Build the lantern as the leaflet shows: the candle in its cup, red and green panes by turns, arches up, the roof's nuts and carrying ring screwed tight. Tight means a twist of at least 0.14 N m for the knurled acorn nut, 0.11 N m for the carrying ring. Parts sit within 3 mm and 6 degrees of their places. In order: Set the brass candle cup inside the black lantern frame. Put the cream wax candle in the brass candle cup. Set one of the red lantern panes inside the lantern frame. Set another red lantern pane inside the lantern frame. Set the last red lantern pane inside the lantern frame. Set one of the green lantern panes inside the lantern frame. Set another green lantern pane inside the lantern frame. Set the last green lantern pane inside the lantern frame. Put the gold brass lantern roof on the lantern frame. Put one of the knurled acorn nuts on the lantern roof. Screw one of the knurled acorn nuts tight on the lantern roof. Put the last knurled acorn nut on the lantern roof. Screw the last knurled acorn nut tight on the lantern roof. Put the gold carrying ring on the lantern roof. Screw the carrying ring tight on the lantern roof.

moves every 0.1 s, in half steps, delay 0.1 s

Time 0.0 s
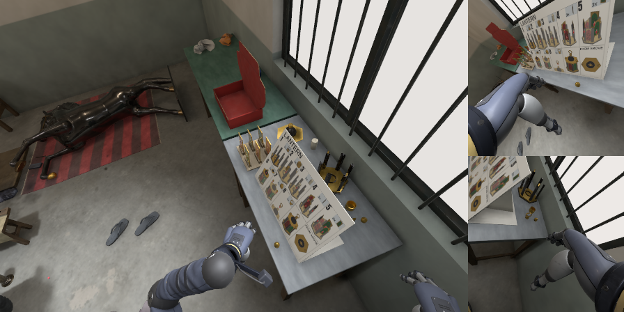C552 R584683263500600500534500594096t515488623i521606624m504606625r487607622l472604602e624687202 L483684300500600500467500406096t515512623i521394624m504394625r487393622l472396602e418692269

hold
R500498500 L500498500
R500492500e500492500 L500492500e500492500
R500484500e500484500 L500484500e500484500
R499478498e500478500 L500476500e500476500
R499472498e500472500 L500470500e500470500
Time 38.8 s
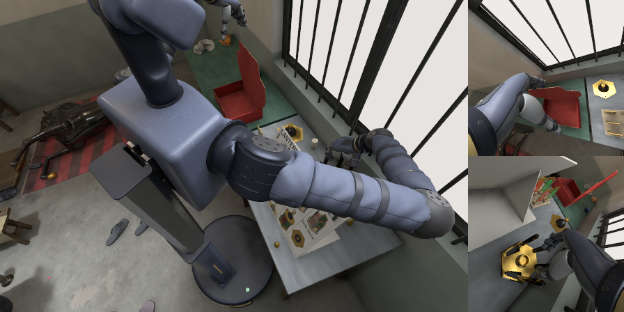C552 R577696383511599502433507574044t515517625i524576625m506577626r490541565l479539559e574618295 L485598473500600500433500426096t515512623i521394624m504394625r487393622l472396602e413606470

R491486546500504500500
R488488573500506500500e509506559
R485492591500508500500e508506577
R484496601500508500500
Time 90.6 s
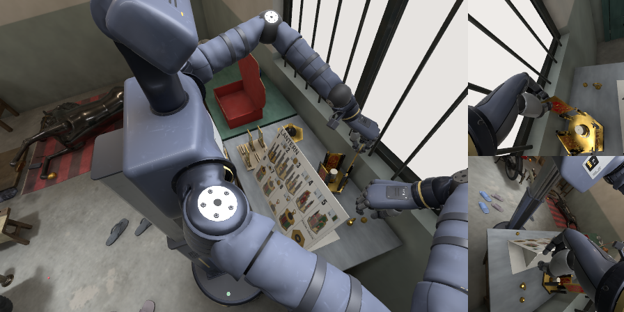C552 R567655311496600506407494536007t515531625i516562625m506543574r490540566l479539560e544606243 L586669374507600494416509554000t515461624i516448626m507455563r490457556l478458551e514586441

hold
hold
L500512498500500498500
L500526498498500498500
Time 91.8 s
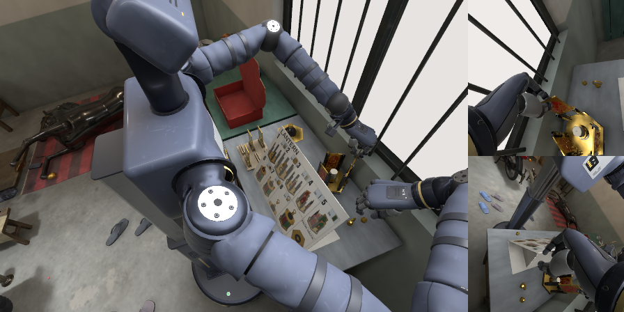C552 R567655311496600506407494536007t515531625i516562625m506543574r490540566l479539560e544606243 L587677374508599494416510554000t515461624i516448626m507455563r490457556l478458551e514592440

hold
hold
L500516500
L500536500500500498500
L500552500
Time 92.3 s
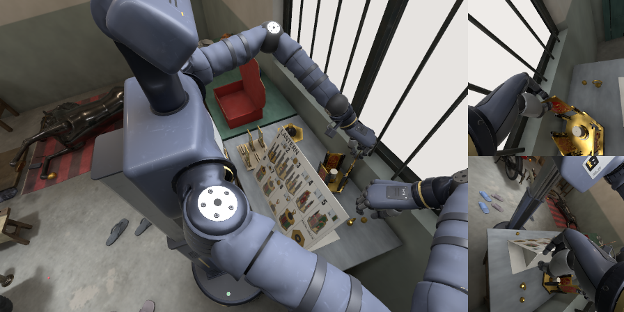C552 R567655311496600506407494536007t515531625i516562625m506543574r490540566l479539560e544606243 L587679374508599494416510554000t515461624i516448626m507455563r490457556l478458551e515593440

L500562500e505544487
L500574500
L500578498
L500568498
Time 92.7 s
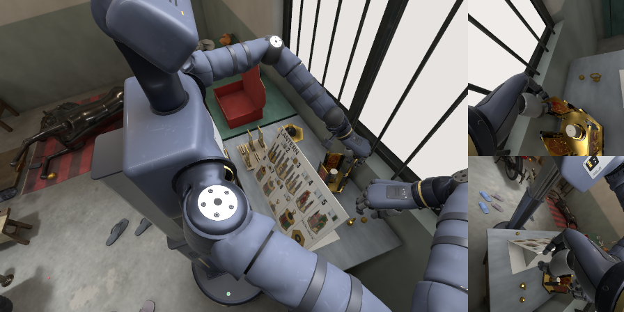C552 R567655311496600506407494536007t515531625i516562625m506543574r490540566l479539560e544606243 L587693374508599494416510554000t515461624i517448625m507455563r490457556l478458551e515603438

L500550500
L500534500
L500524500t501491497i501508497
L500512500t500497499i500503499
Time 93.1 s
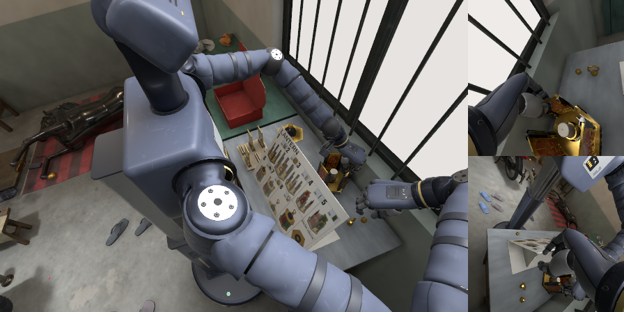C552 R567655311496600506407494536007t515531625i516562625m506543574r490540566l479539560e544606243 L587703374508599494416510554000t515461624i517449625m507455563r490457556l478458551e515612435

L500502500t500501500i500499500
Lt501502500i500498500
Lt501503500i500497500
Lt500504500i499496500
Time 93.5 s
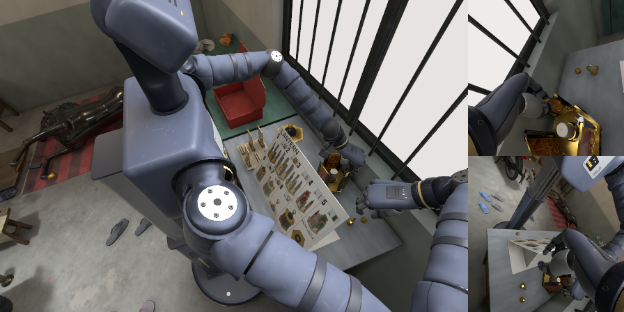C552 R567655311496600506407494536007t515531625i516562625m506543574r490540566l479539560e544606243 L587704373509599494417511554000t515464624i517447625m507455563r490457556l478458551e515613434

Lt500506500i499492500m500500502r500501502l500501504
Lt500504500i499493500m500501507r500502506l500501503
Lt500501500m500501505r500501504l501502505
Ll500500503
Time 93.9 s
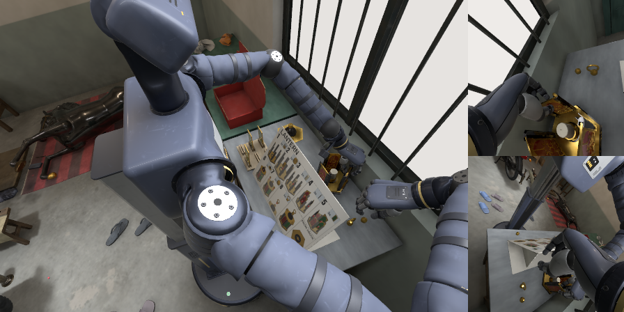C552 R567655311496600506407494536007t515531625i516562625m506543574r490540566l479539560e544606243 L587704373509599494417511554006t515469624i516439625m507456568r490459560l478459554e515613434

Li500499500m500501504r500500502l500500503e493510505
Ll500500503e486528509
Lr500500502l500500502e479536514
Lm499500502r500500502e477540512
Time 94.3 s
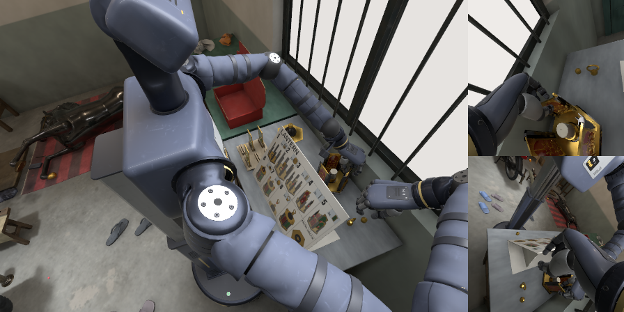C552 R567655311496600506407494536007t515531625i516562625m506543574r490540566l479539560e544606243 L587704373508599494416510554006t515468624i516438625m507457572r490459563l478460558e513616435

Lm499499502r500500502l501500501e476542509
Lr500500502e474544507
Lm500499501e481534504
Lr500501501l500501501
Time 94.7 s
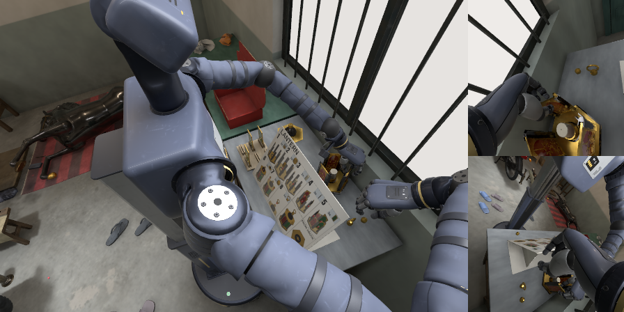C552 R567655311496600506407494536007t515531625i516562625m506543574r490540566l479539560e544606243 L587704373508599494416510554006t515468624i516438625m506457574r490459565l479460559e508625437

L500498500r500501501
hold
hold
L498482500
L498462500500502500500t500503500i499497500
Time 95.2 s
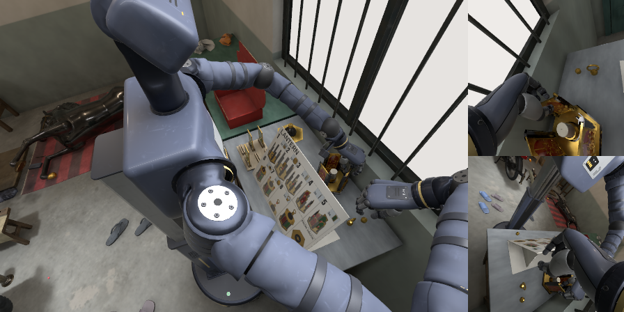C552 R567655311496600506407494536007t515531625i516562625m506543574r490540566l479539560e544606243 L587704374509599494417511554006t515468624i516438625m506456574r490460566l478461560e507627438

L496454507500506500500
L490458518500512500500
L474466538500526500500i500499500
L460476557500536502500
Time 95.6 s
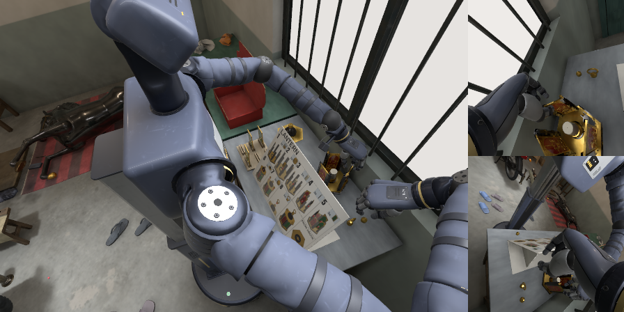C552 R567655311496600506407494536007t515531625i516562625m506543574r490540566l479539560e544606243 L586696375508599494419511558010t515471624i515435625m506456575r490460566l478461560e507621442

L456484567500542502500
L456490565500546502500e451526539
L457494563500548502500e451538529
L451496570502556500500
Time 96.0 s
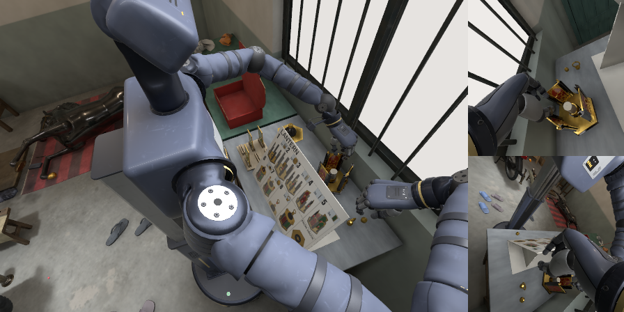C552 R567655311496600506407494536007t515531625i516562625m506543574r490540566l479539560e544606243 L577692388506600492439510579010t515471624i515435625m506456575r490460566l478461560e499619452

L448496575502566500500
L446496577500570502500
L444498576500570502500
L440498574502570502500e499488504
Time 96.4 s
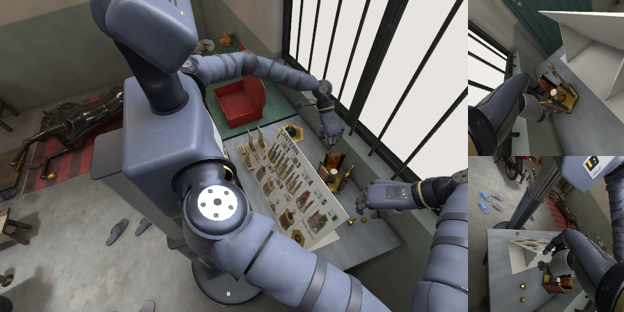C552 R567655311496600506407494536007t515531625i516562625m506543574r490540566l479539560e544606243 L566691403502600491480509598010t515471624i515435625m506456575r490460566l478461560e493623456

L435500571502570502500e505486503
L428500565502568502500e498488508
L422500562502568500500e489488514
L415500558502570500500e482488519
